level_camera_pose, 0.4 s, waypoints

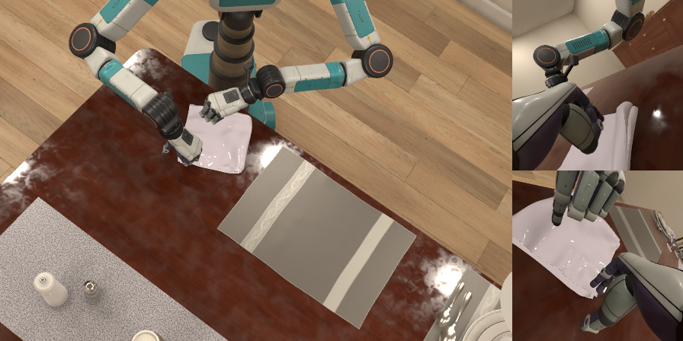R -26 1538 719, -23 97 -9, 96 21 -21, 47, tips 9 -3 123, 23 60 122, 6 57 122, -8 29 71, -17 30 63. L 35 1511 839, -42 89 -17, 83 45 33, 0, tips 21 -45 80, 18 -50 119, 6 -36 87, -9 -32 78, -20 -32 71. Camera 1557, 11 91 40, 99 -12 0
R494885430477597491596521479047t500500500i500500500m500500500r500500500l500500500 L509878460458589483583545533000t500500500i500500500m500500500r500500500l500500500

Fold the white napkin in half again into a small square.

R493879430477597491596521479048i500502501m500499499r500500499l501500501 Lt499500500m500500501
